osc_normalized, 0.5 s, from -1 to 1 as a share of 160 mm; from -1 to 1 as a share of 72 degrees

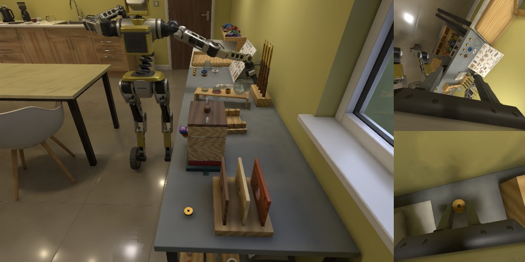R 92 -841 33, -1 -42 -91, -100 3 0, 27. L 455 105 365, -8 -72 -68, 28 -68 68, 75. Base. Camera -1552 -400 653, 84 1 -55, 1 -100 0

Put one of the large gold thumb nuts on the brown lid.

[-0.091, 0.077, 0.168, 0.000, 0.000, 0.000, 1.00, 0.000, 0.000, 0.000, 0.000, 0.000, 0.000, -0.37, 0.000, 0.000, 0.000]
